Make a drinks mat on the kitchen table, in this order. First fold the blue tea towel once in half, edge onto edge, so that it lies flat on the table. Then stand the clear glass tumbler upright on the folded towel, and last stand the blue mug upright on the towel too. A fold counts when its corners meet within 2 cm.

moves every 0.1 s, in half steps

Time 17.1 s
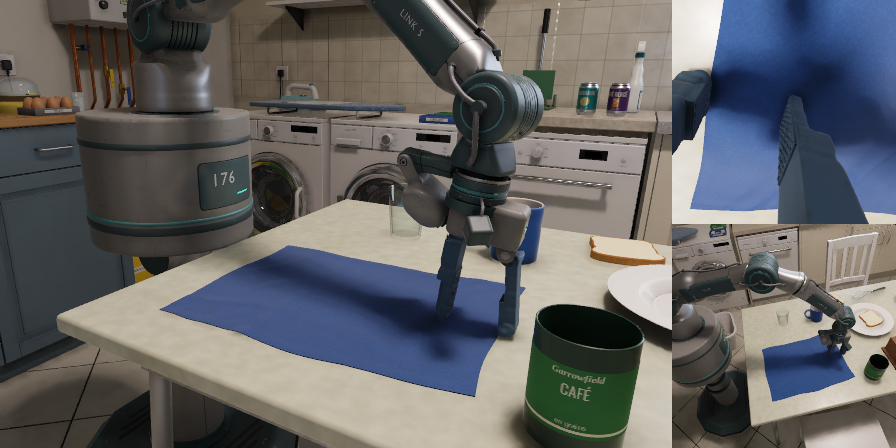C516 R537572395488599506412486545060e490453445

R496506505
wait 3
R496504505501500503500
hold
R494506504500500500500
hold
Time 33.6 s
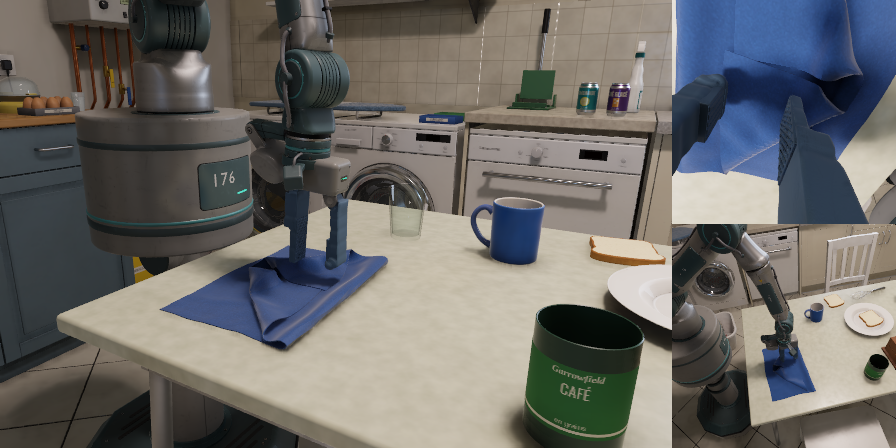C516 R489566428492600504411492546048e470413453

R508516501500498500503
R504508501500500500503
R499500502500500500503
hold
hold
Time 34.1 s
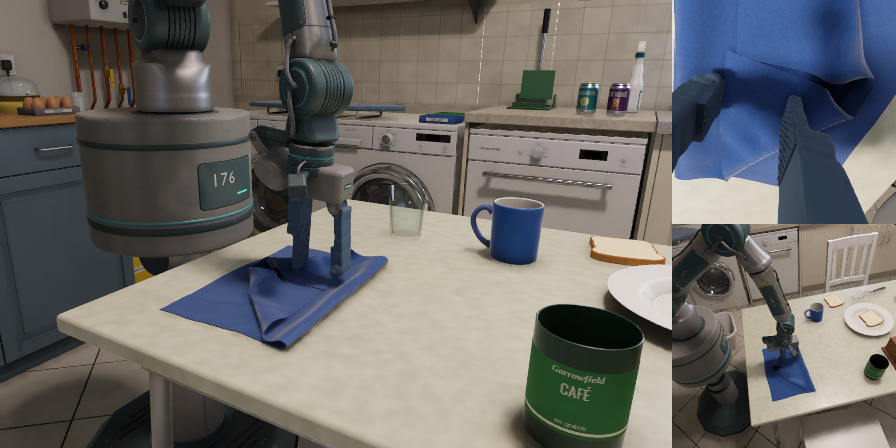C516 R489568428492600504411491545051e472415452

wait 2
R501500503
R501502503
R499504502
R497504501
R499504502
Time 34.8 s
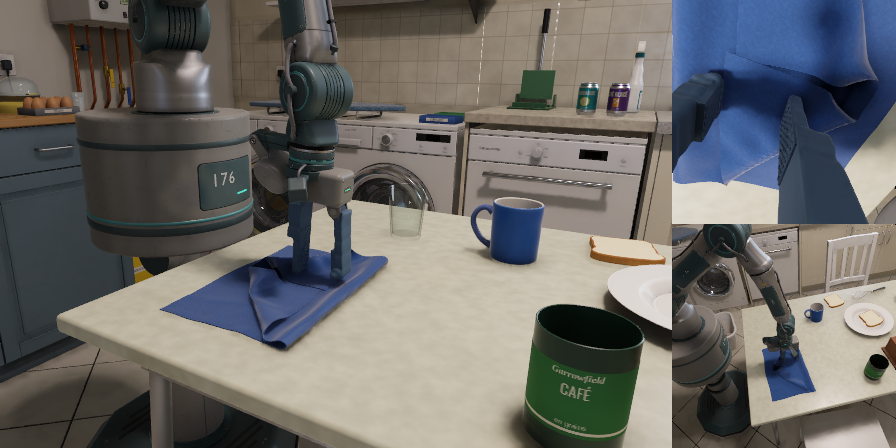C516 R490570428492600504411491545051e472416451

R499504502
R499504504
R499502504
R499502502
hold
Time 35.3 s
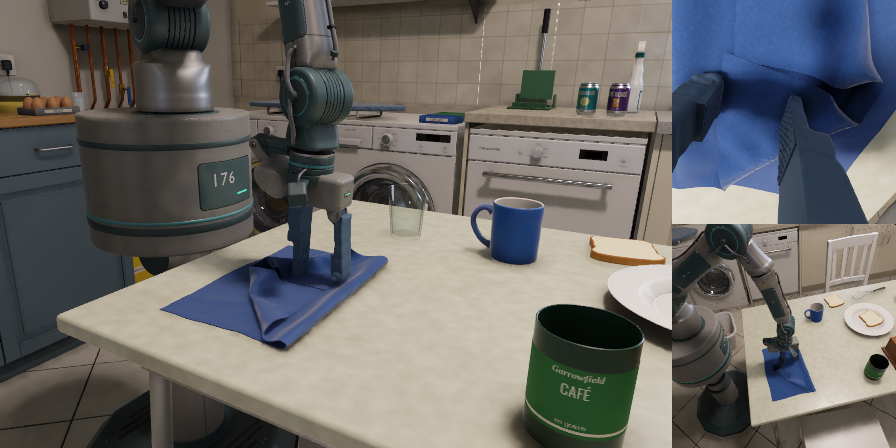C516 R490571428492600504411491545051e473417451

R499500502
R499500502
R499502502
R499502502
R499502502
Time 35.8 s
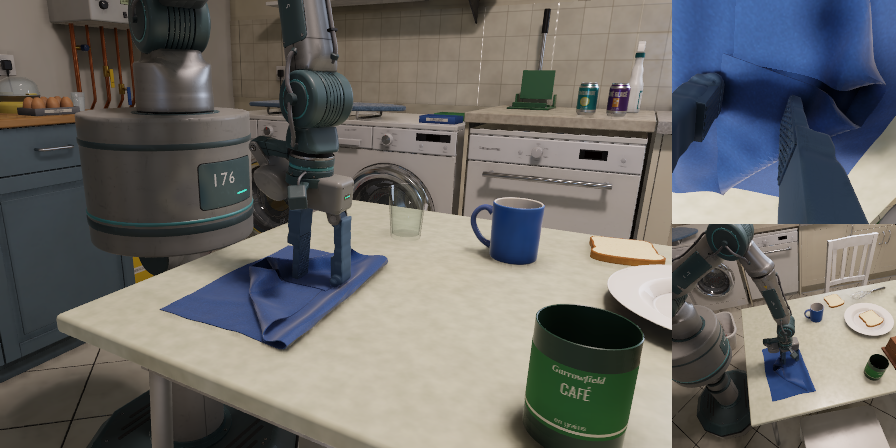C516 R490572428492600504411491545051e473418450

hold
R499496502
hold
hold
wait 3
R499500502
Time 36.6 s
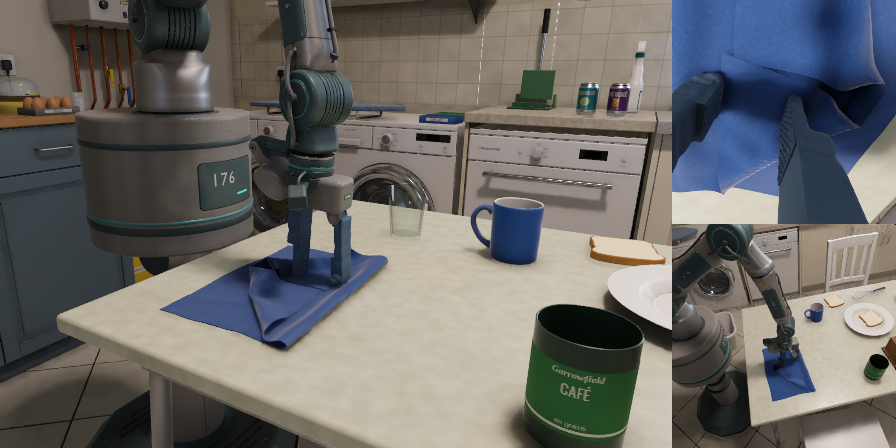C516 R490572428492600504411491545051e473418450

R499500502499500497500
R499500502
R499502504
R499500502500500500496
R499500502
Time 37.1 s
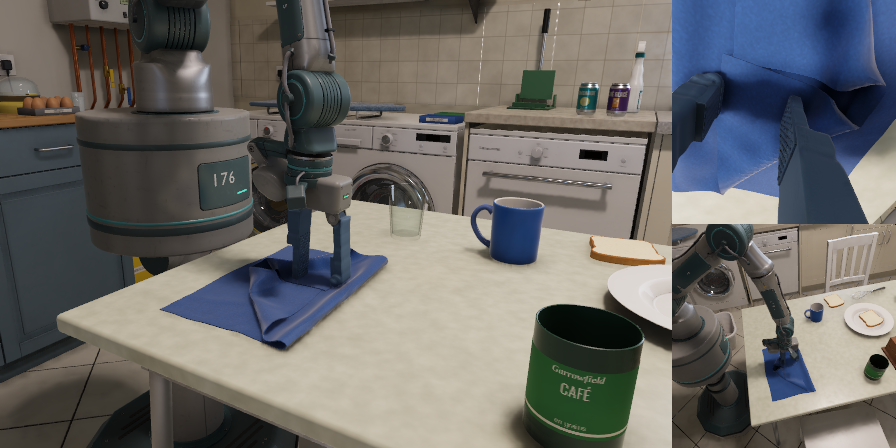C516 R490572428493600504411493545049e473418450

R499500502500500500492
R499500504
R499502504500500500497
hold
R499500502500500500496
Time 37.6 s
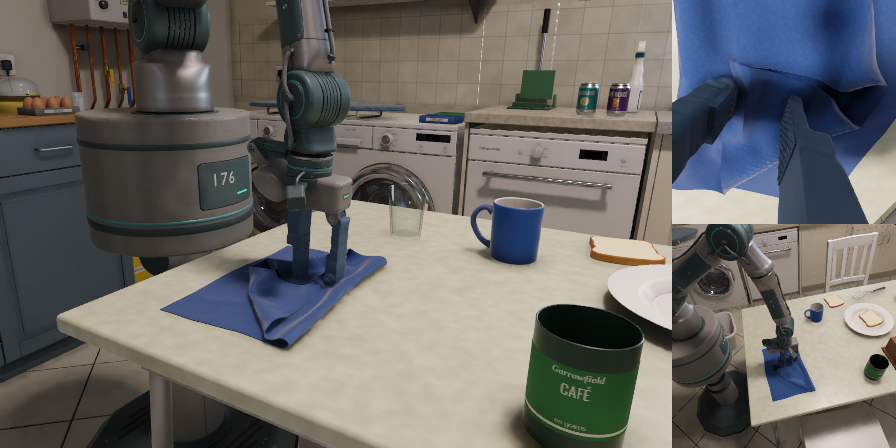C516 R490572428494600504411493545037e473418450

hold
R499500504499500502496
hold
hold
hold
R499498502
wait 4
R499498502
hold
hold
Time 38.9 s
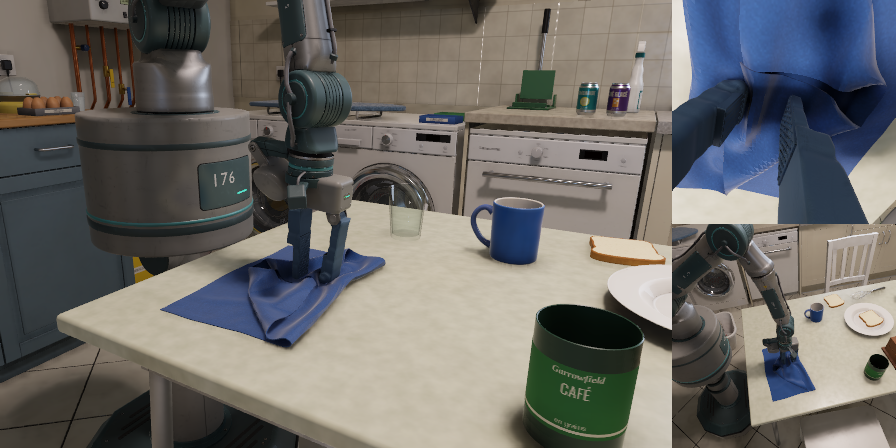C516 R490572428493600503411492545032e473418450

R499500502500500500504
R499502502502500501508
hold
hold
hold
R499502504500500500504
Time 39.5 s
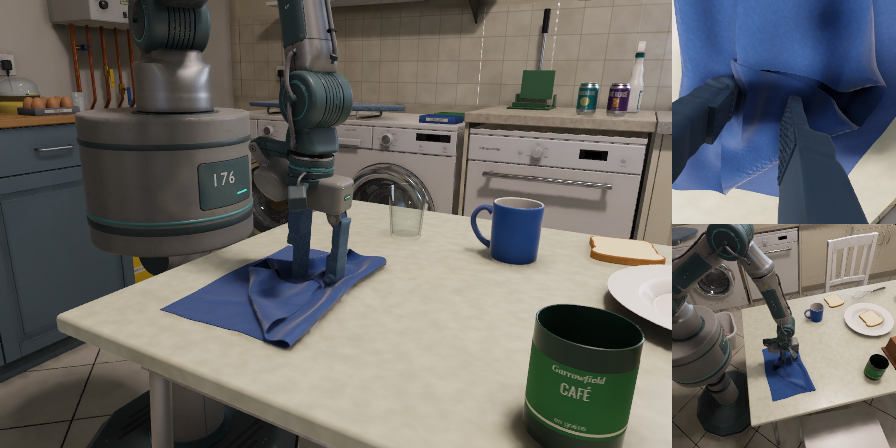C516 R490572428492600504411491545040e473418450

hold
R499502502500500500504
hold
R499502504500500500503
hold
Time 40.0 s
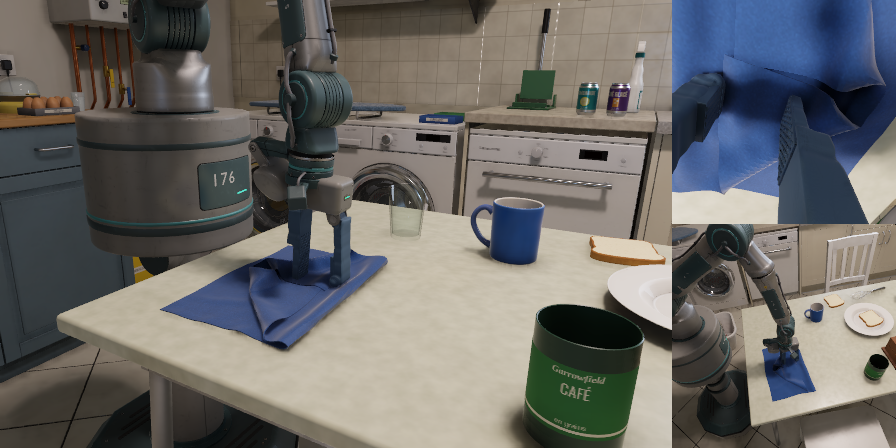C516 R490572428493600504411491545051e473418450

R499502502498500499500
R499502502499500497500
R499500502497500497500
hold
hold
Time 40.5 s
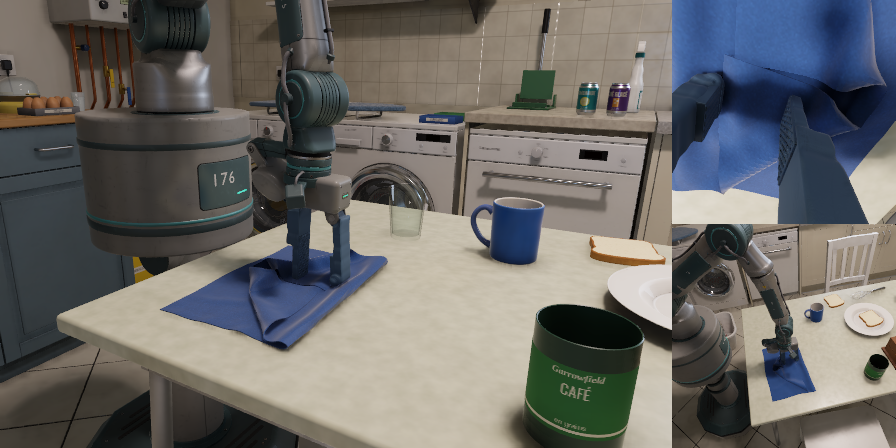C516 R490572428494600502411494545051e473418450

hold
R499500502501500498500
R499500502500500496500
hold
R499502502
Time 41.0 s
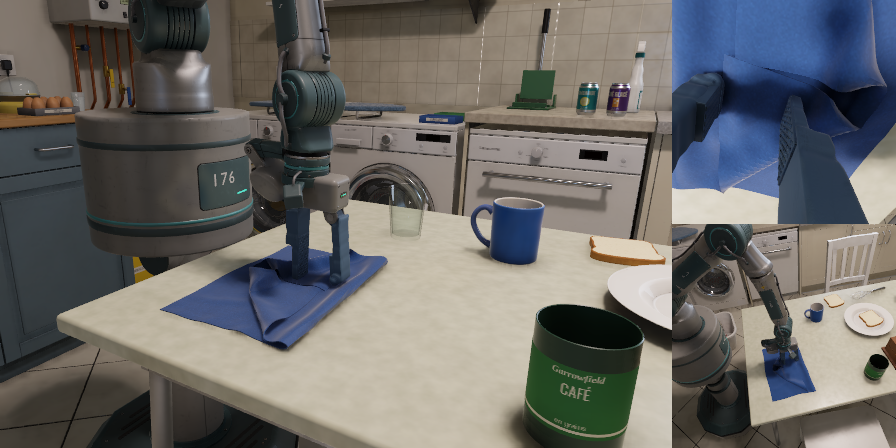C516 R490572428496600502411495545051e472417450

hold
R499502502500500500497
hold
R499502502498500499493
hold
R499502502500500500497
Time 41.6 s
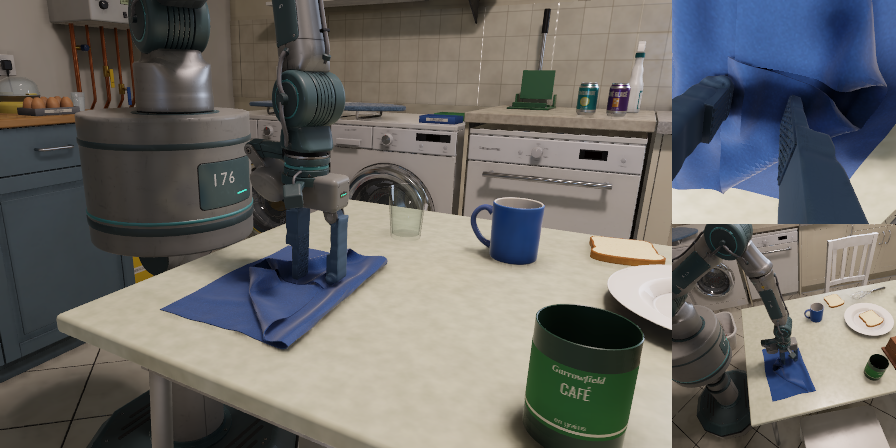C516 R490572428496600502411496545041e472417450

hold
R499502502500500500496
hold
R499502502500500500497
hold
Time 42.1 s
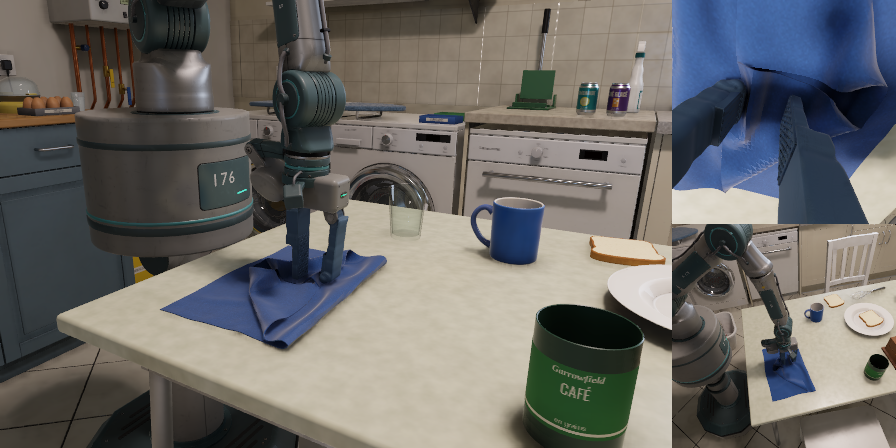C516 R490572428496600502411495545034e472418450

hold
hold
R499500502500500500496
R499500502500500500493
hold
R499500504499500502496
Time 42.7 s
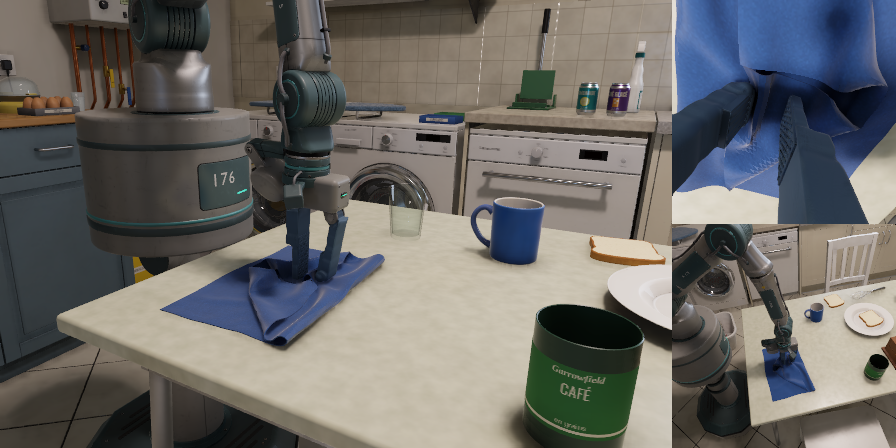C516 R490572428496600502411495545027e472418450

R499502504501500503500
R499502502501500503497
R499502502501500503500
R499502502503500503496
R499502502502500505500
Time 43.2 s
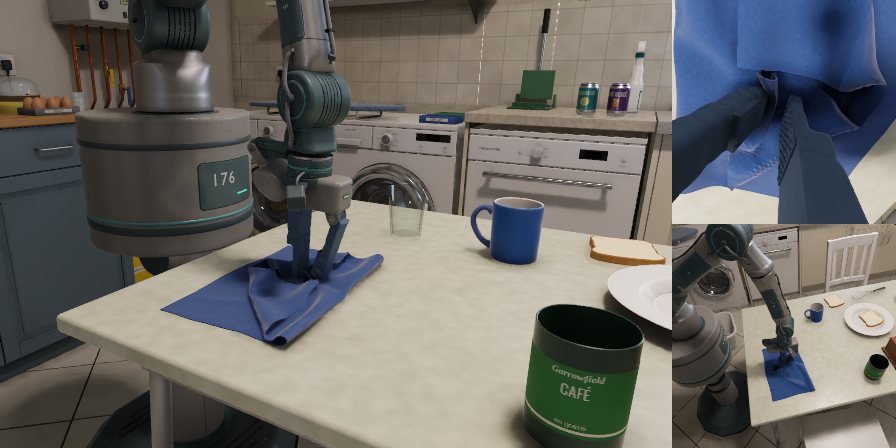C516 R490572428493600504411492545016e473418450

R499502504502500505497
hold
R499502502503500503495
hold
R499502504501500503500
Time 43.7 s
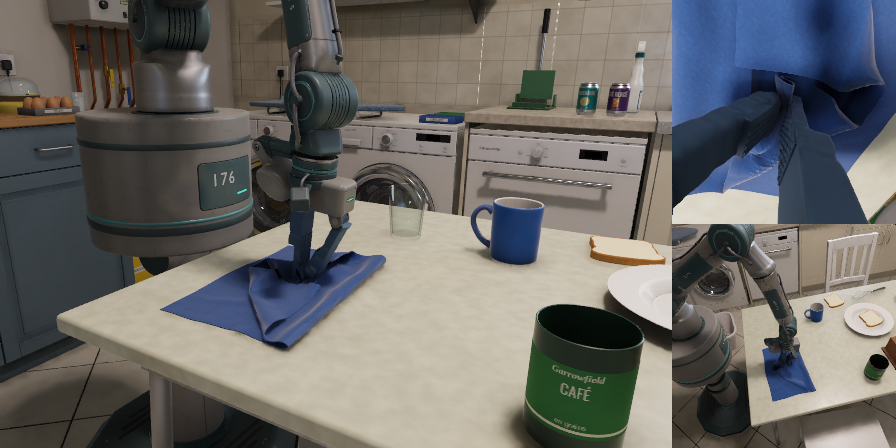C516 R490572428489599506412488545006e474419450

R499502504
R499502504500500500494
hold
hold
hold
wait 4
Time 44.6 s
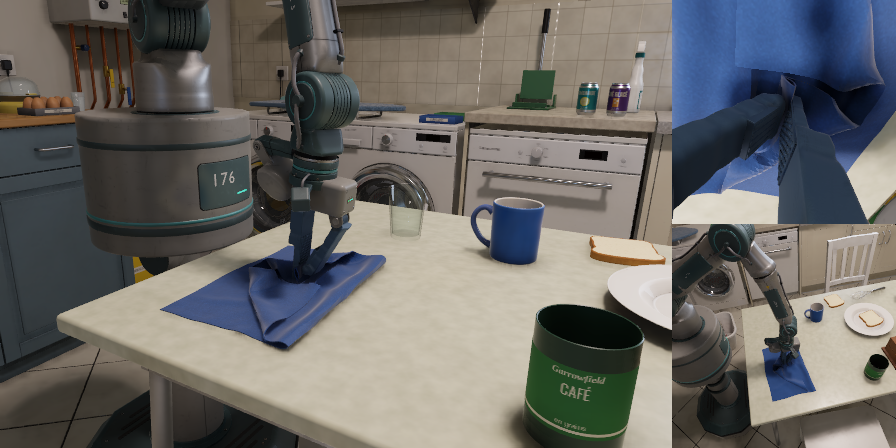C516 R490572428489599506412487545002e474419450

R499496504501502498500
R498488506503504497500
R497478507504508495500
R494472509503514497500
R494472510500522500500
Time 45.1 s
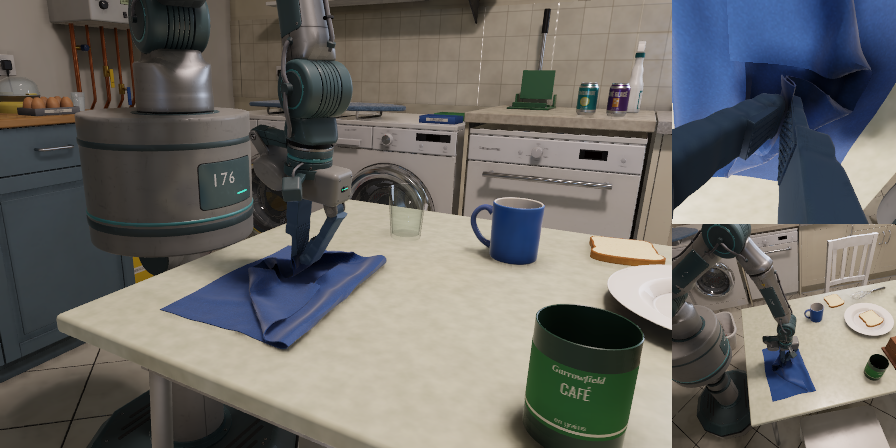C516 R489568429492599509416488552002e471416451

R494476515499530502500
R495478517497536503500
R493480519497538503500
R492484520497536503500
R493490519499534504500
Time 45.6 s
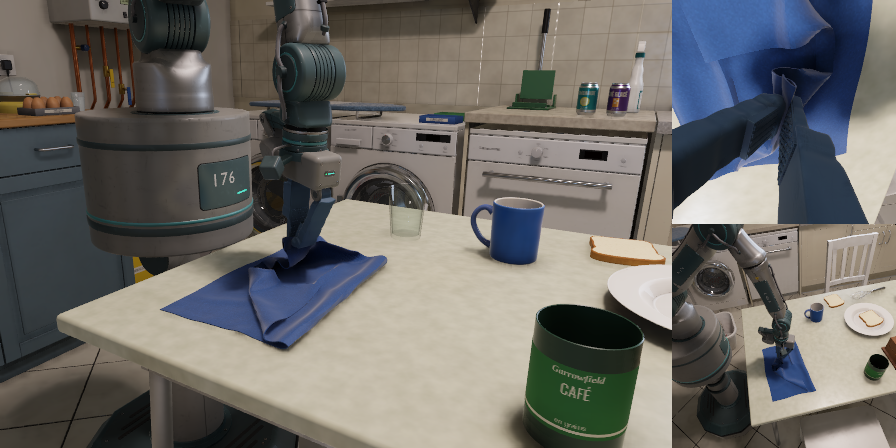C516 R487563433492599509438488578002e469411454

R492492520499534504500
R492490520497534503500
R492490520497534503500
R489494522499534504500
R490496520499534504500
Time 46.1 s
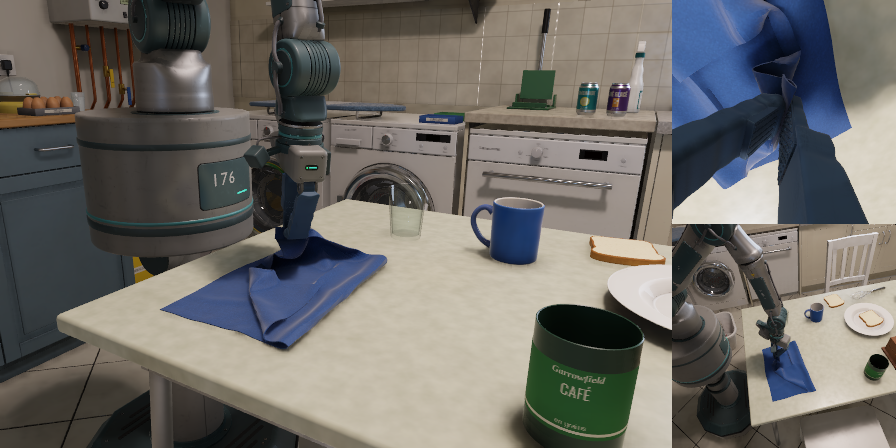C516 R485562439492599509467488594002e469408457

R490498520497534503500
R492500520497534503500
R491504522497534503500
R492506520497534503500
R492506520497534503500
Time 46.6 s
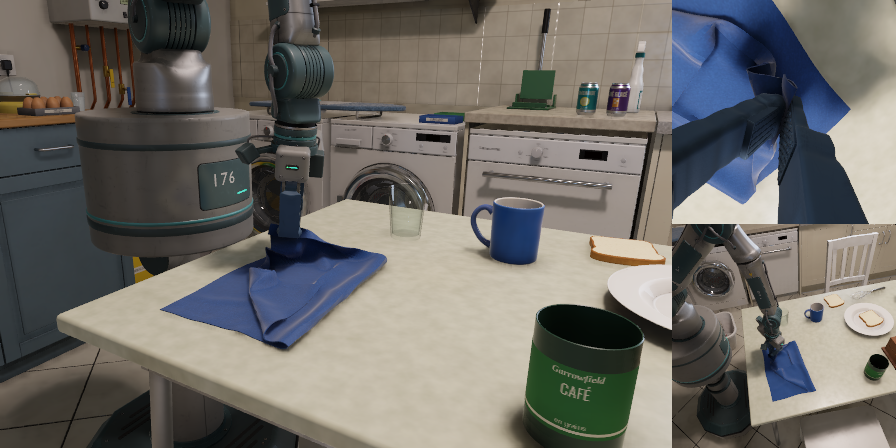C516 R483563444492599509499491600002e470408458

R492506520499534504500
R493508519499534504500
R493512519497534503500
R493516519497534503500
R492518516497528503500
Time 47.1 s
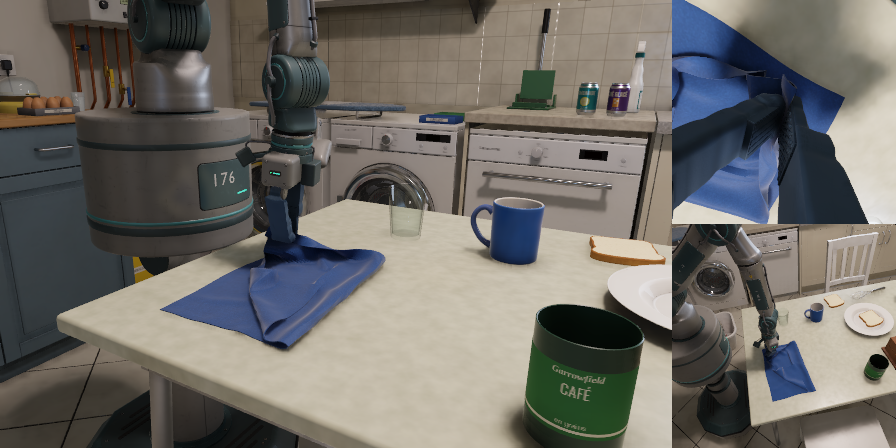C516 R481567448491599509531494595002e472409458

R493516512497522503500
R497512507497516501500
R498508506500510500500
R499504504
hold
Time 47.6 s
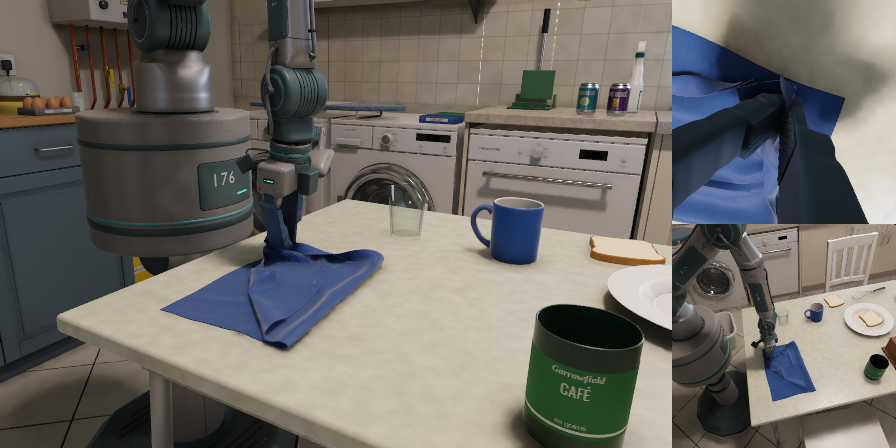C516 R480570450491599509541495591002e474412456

hold
R500498504
R503498510
R503498514
R502498516499500502500
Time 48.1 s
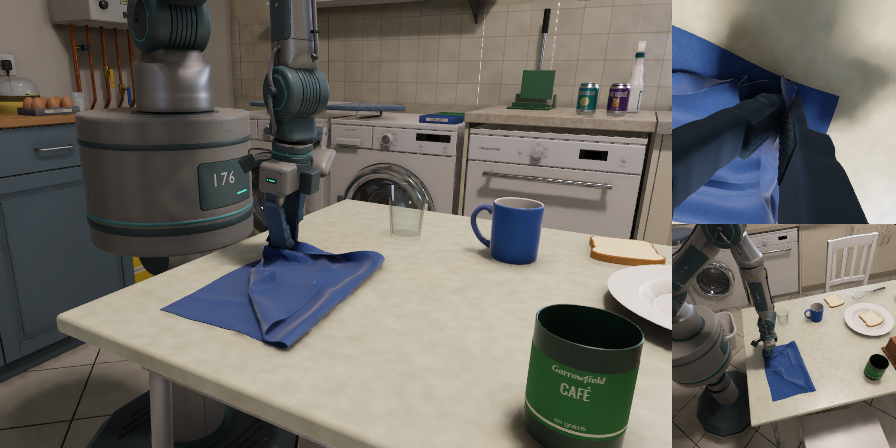C516 R481570451491599509541495591002e475412457

R502498516
R503496514
R503496510
R502498507
hold
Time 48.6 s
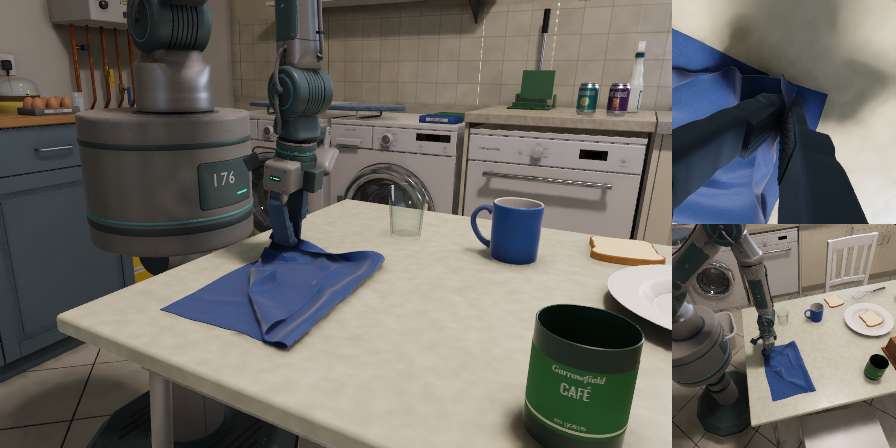C516 R481570454491599509541496591002e476412459

R499498504
hold
hold
hold
R500498500498500499515
R500498500498500499512
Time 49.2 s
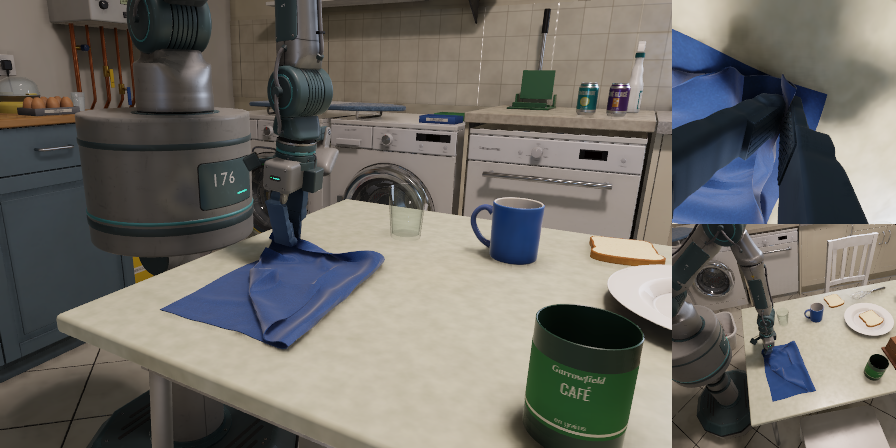C516 R481570454491599509541496591006e476412459

hold
hold
R499498502500500500506
R500496504
R503496510
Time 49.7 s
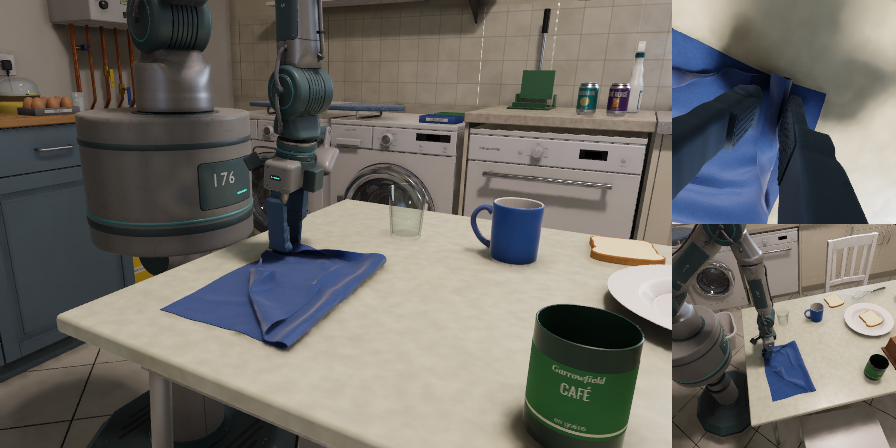C516 R482570454491599509541496591020e476412459

R505494515
R508492518
R511488521
R512486524499500502500
R512484524
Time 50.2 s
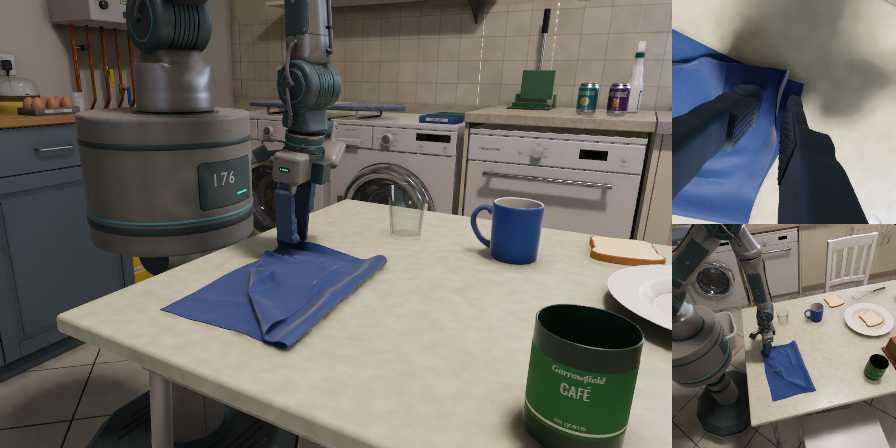C516 R485567460490599508541497591020e478410464

R512482524
R511478521
R509474514500500500504
R509470506
R504470500
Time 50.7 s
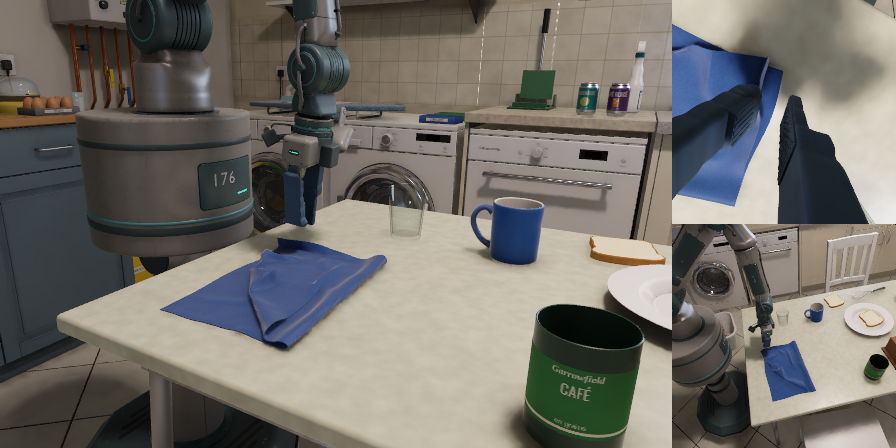C516 R488561463490599508541497591024e478405471

R501480498
hold
hold
hold
hold
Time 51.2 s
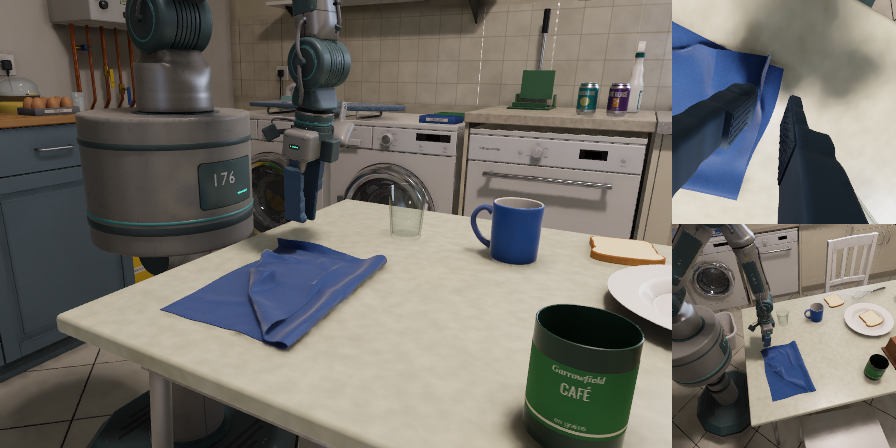C516 R488559463490599508541497591024e476403471

R500496494499492497500
R499496487500484496500
R498496478501474496500
R498496471501468496503
R497496469502464494500
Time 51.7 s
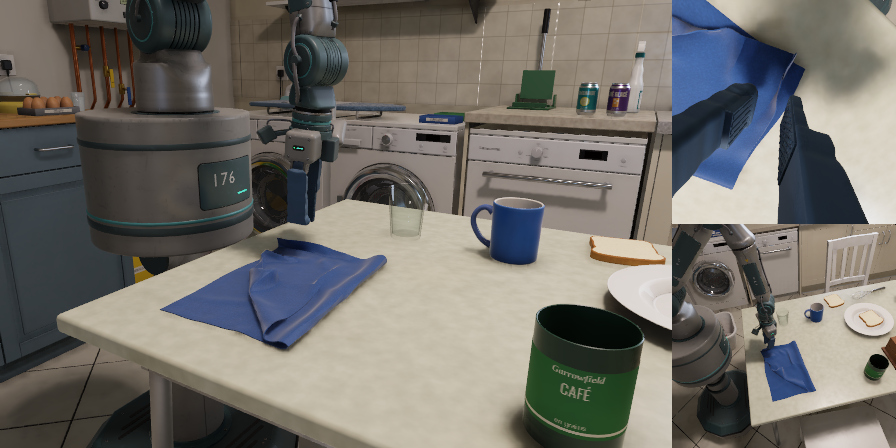C516 R488559457492599507520495598024e474403469

R496496471502462494504
R496496471502464494500
R496498471502464494500
R496496471501464496500
R498496473501464496503
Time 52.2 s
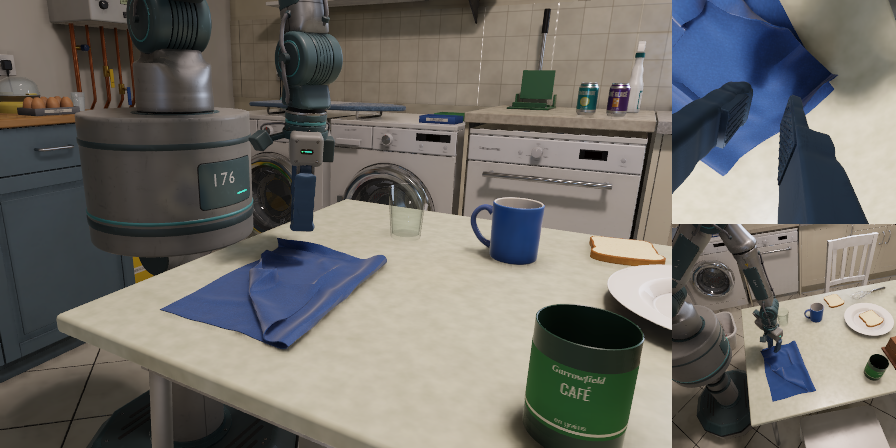C516 R487558449494600507484492598031e471403464

R498496473501464496500
R498498473501464496500
R496498473500464496500
R496498473499464497500
R498498473501464498500
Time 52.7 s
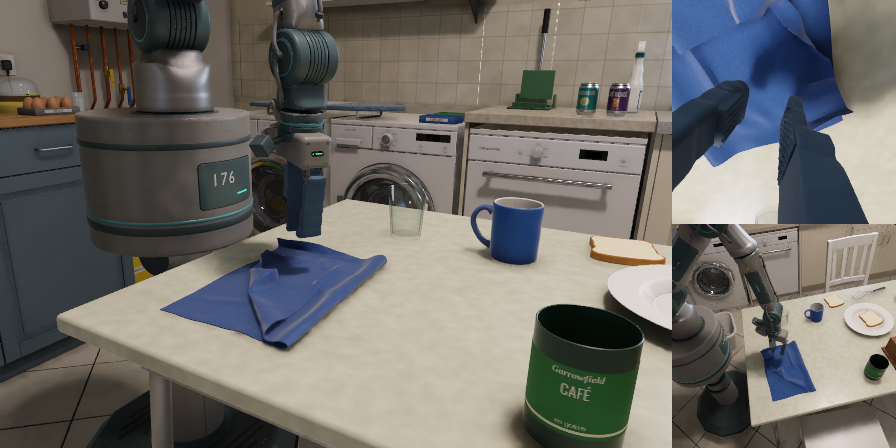C516 R487558441495600506451492587031e468404461

R498498473501464498504
R498498473499464497500
R497498475499464497505
R497498475499464497500
R498496473499464497500
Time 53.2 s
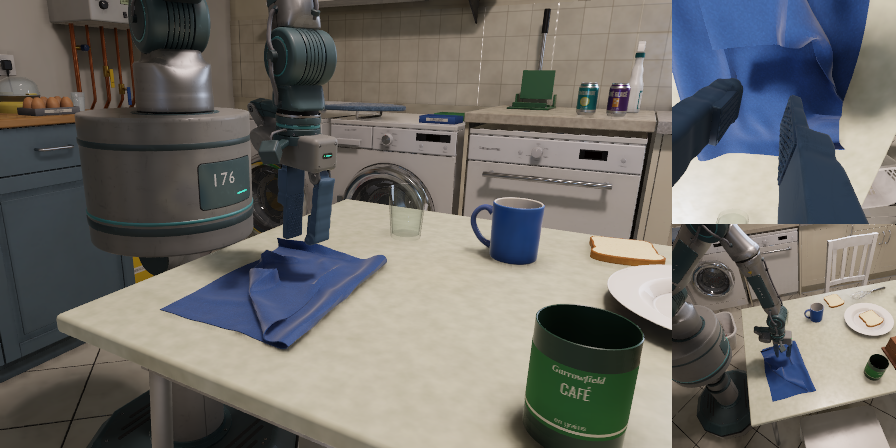C516 R486559433496600505424493565036e466406457

R497498475501464498500
R494500476500464500503
R497502475498464499500
R499502476499464497500
R499502476499464497500
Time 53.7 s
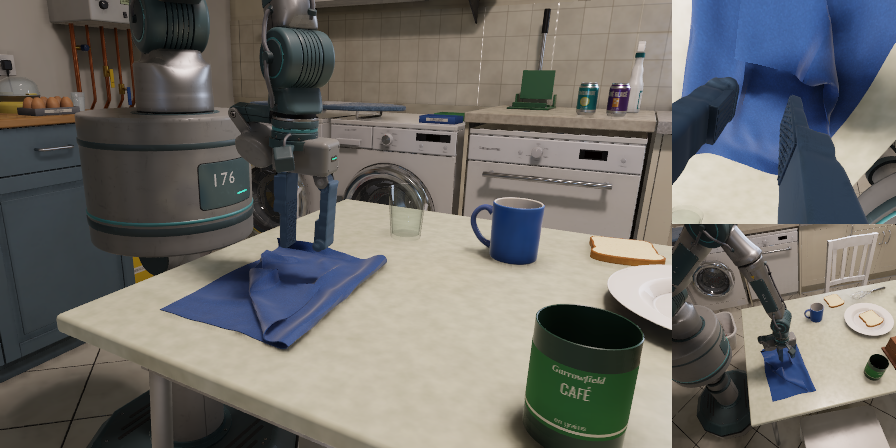C516 R485559426496600504407494535039e465407454

R497504475498464499504
R497508475498464499500
R499508476498464499500
R498508478498464499500
R497508480498462499503
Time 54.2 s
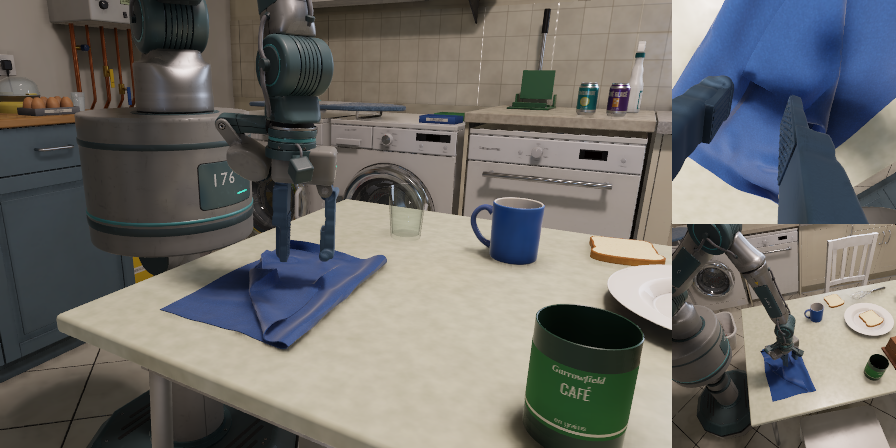C516 R485562419495600501400495501046e465411451

R497510480498462499500
R497512480498464499500
R497510481498468499500
R498506484498472499500
R498504488497480501500
